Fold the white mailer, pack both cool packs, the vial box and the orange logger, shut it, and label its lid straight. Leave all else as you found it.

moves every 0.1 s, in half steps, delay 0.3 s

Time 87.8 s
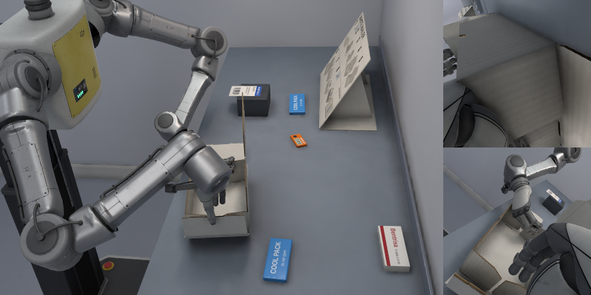C533 R478706494500600507501493600046t513516634i525578635m507579636r489579632e401678445 L488730570593536499503496600000t517457634i524443635m507444636r489457627e475670666

R500536414532500501500t500502500 Lt502479491
R499558438532500501500t500503500 Lt502479491
R501580472532498501500t501503500 Lt502479491
R500592500532498501500t501503500e535526531 Lt502479491
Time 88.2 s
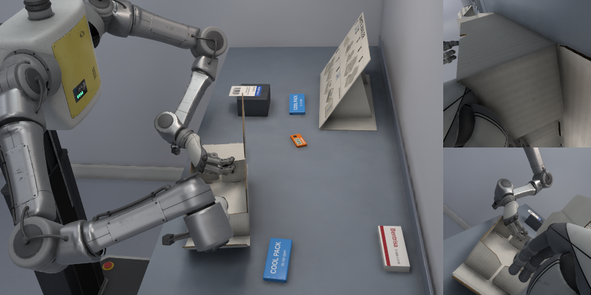C533 R478708471501594535501465594045t513517634i525578635m507579636r489579632e397677443 L488730570593536499503495600000t517457634i524443635m507444636r489457627e475670666

R499588534532500501500t500503500e531528533 Lt502479491
R499572560532500501500t500503500e525538541 Lt502479491
R498550578528500501500m500501500e515544542 Lt502479491
R498528580520500500500m500501500 Lt502479491
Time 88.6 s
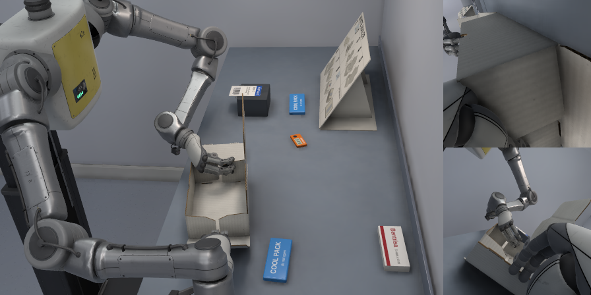C533 R478725470501582558501442582041t514521634i525578635m507578635r489579632e402683449 L488730570593536499503495600000t517457634i524443635m507444636r489457627e475670666

R498502570514498500500 Lt502479491
R499480558514498500500 Lt502479491
R499464552512500500500 Lt502479491
R499460556i499501500 Lt502479491
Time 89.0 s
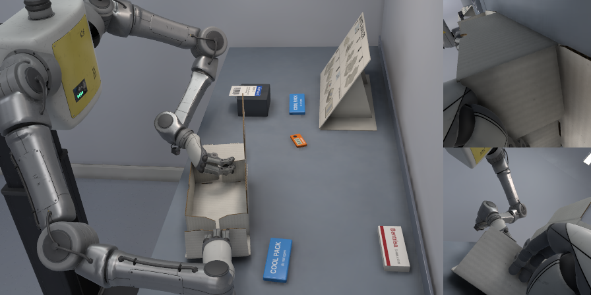C533 R478732484501571570501430571040t514522634i525578635m507578635r489579632e403690455 L488730570593536499503495600000t517457634i524443635m507444636r489457627e475670666

R501458562m500501500 Lt502479491
R501458566496500500500i500502501 Lt502479491
R500470574492500500500i500502501m500502500 Lt502479491
R498488578492500500500m500501500e490510506 Lt502479491
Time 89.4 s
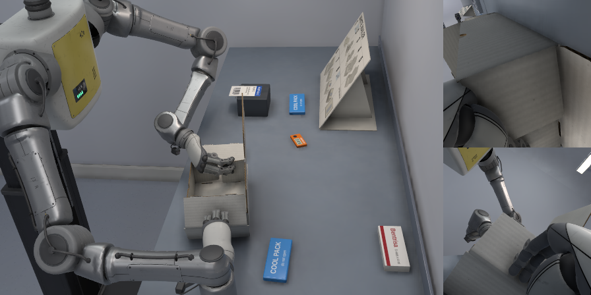C533 R478724495501567575500425567039t514523634i525577635m507578635r489579632e400694457 L488730570593536499503495600000t517457634i524443635m507444636r489457627e475670666

R499496560494500500500i500502500 Lt502479491
R499498526m500499500 Lt502479491
Lt502479491
Lt502479491
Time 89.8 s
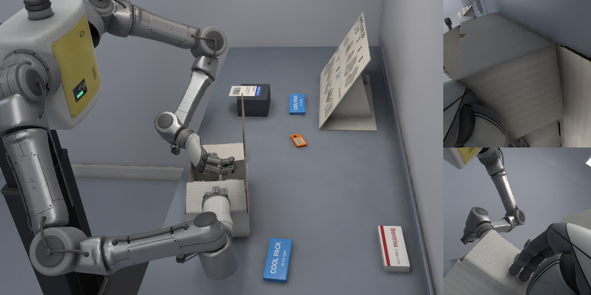C533 R478720509500570571500429570040t514523634i524578636m507580635r489579632e397696458 L488730570593536499503496600000t517457634i524443635m507444636r489457627e475670666

Ri500499500 Lt502479491
Lt502479491
R500500504 Lt502479491
R500502506m500500501 Lt502479491
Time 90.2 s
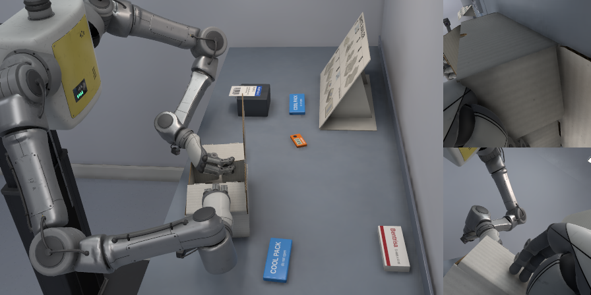C533 R478720511500571571500429571040t514523634i525579636m507579635r489579632e396696458 L488730570593536499503495600000t517457634i524443635m507444636r489457627e475671666

Lt502479491
Lt502479491
Lt502479491
Lt502479491
R500502506496502500500 Lt502479491
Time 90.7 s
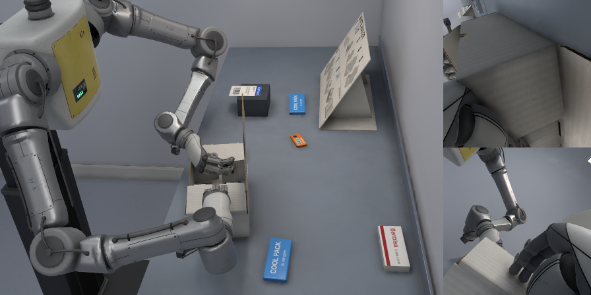C533 R478720511500571571500429571040t514523634i525579636m507578635r489579632e396696459 L488730570593536499503495600000t517457634i524443635m507444636r489457627e475671666

R502512512482506496500 Lt502479491
R502520518470510489500 Lt502479491
R500518518466514485500 Lt502479491
R500514514468514483500 Lt502479491
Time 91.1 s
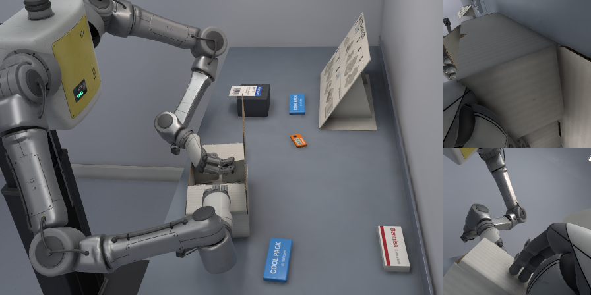C533 R479721512503574567501433574040t514523634i525579636m507579636r489579632e395696458 L488730570593536499503495600000t517457634i524443635m507444636r489457627e475671666

R502512512470512479500 Lt502479491
R502514512470512477500m500499499 Lt502479491
R502514510473512475500i500499500 Lt502479491
R502514510473512473500 Lt502479491
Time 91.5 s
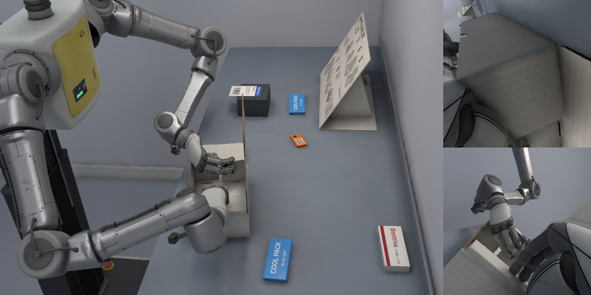C533 R479725513515585550502450586041t514523634i525579636m507579636r489579632e390696456 L488730570593536499503495600000t517457634i524443635m507444636r489457627e475671665

R502514510475510471500i500498500 Lt502479491
R502514510475508471500 Lt502479491
R502516508475508471500 Lt502479491
R502516508475506469500 Lt502479491
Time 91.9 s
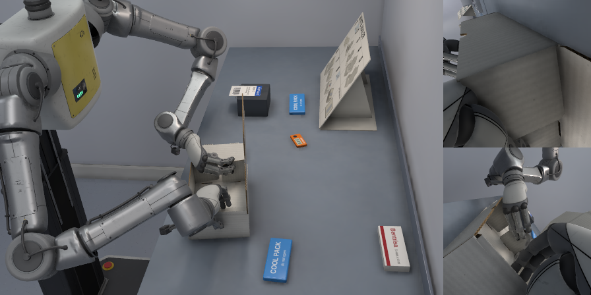C533 R481728514534589530502468595040t514523634i525580636m507578635r489579632e383697455 L488730570593536499503495600000t517457634i524443635m507444636r489457627e475671665

R502516508475506469500i500498499 Lt502479491
R502514508477506473500 Lt502479491
R500508506486504484500t500501500 Lt502479491
Ri501499500 Lt502479491
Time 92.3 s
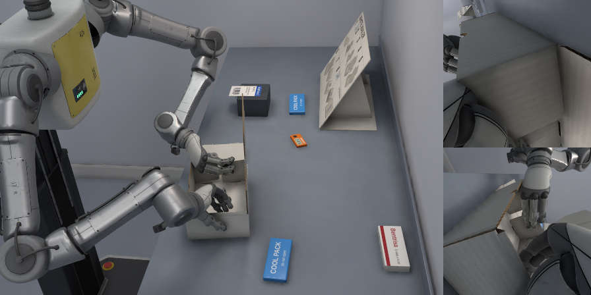C533 R482731515554583512501485599040t514522634i525579636m507578635r489579632e376700458 L488730570593536499503495600000t517457634i524443635m507444636r489457627e475671665

R500500502 Lt502479491
Rt500502500 Lt502479491
Ri500500501 Lt502479491
R502502500500500498500t500501500i500501501m500498501r500497500 Lt502479491
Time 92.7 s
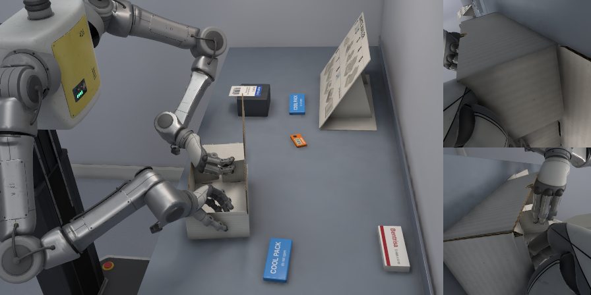C533 R482732515562578504503493600040t514522634i525578635m507578635r489579632e372703461 L488730570593536499503495600000t517457634i524443635m507444636r489457627e475671665

R504512496498498486500m500496500r500495500 Lt502479491
R506520490499498476500m500495500r500495500 Lt502479491
R506520488497500474500i499500500m500495500r500495500 Lt502479491
R506516488496502478500m500495500r500494500 Lt502479491
R504514490496502486500t501509499i499493499m500498499r500497500 Lt502479491
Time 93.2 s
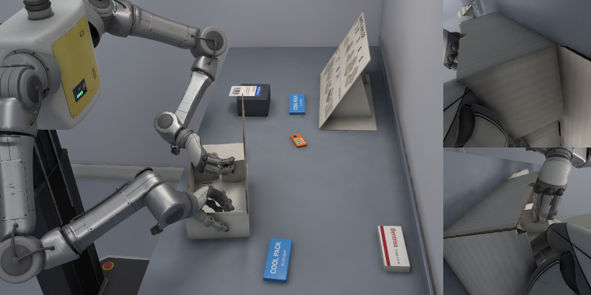C533 R483733514565576504502493600039t514523634i525580636m507576635r489577632e371703461 L488730570593536499503495600000t517457634i524443635m507444636r489457627e475671665

R504512490496500492500t502521495i499486497m500494498 Lt502479491
R504516492496500494500t503530490i499480495m499491496 Lt502479491
R504518492496500494500t502524491i498481495m499491497 Lt502479491
R502520492t502524491i498480495m500490497r500499500e494506506 Lt502479491
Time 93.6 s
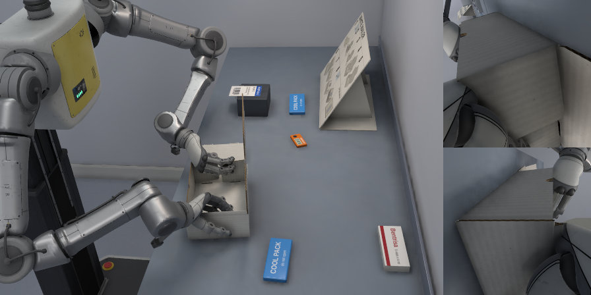C533 R485735513575566503501494600036t514525634i525580636m507575636r489570632e365705463 L488730570593536499502495600000t517457634i524443635m507444636r489456627e475671665

R502520494t502523492r500497500e494502502 Lt502479491
Rt502523491i498482495m500491497r500496500e494498498 Lt502479491
Rt502524491i498482495m499490498r500496500 Lt502479491
Rt502524491 Lt502479491
